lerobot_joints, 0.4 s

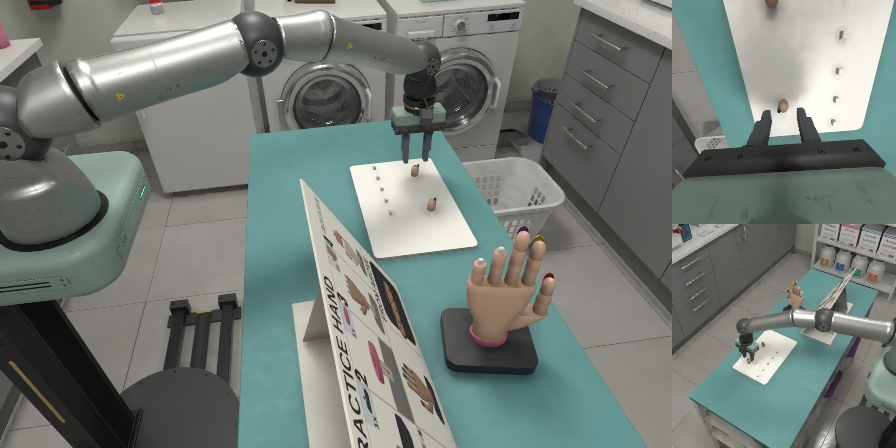R joints -21 78 2 34 -3 67 113, 716 267 60, 0 0 -100, -100 0 0, 36. Torso joints 594. Base. Camera 450 -626 623, 6 77 -64, 99 -12 -5
{"j1.pos": -20.9, "j2.pos": 78.1, "j3.pos": 2.4, "j4.pos": 34.4, "j5.pos": -2.6, "j6.pos": 67.5, "j7.pos": 112.6, "grip.pos": 33, "t1.pos": 594.0, "forward.pos": 0.0, "left.pos": 0.0, "turn_left.pos": 0.0}

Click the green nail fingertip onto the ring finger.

{"j1.pos": -20.8, "j2.pos": 78.9, "j3.pos": 2.4, "j4.pos": 33.9, "j5.pos": -2.6, "j6.pos": 67.2, "j7.pos": 112.4, "grip.pos": 33, "t1.pos": 594.0, "forward.pos": 0.0, "left.pos": 0.1, "turn_left.pos": 0.0}
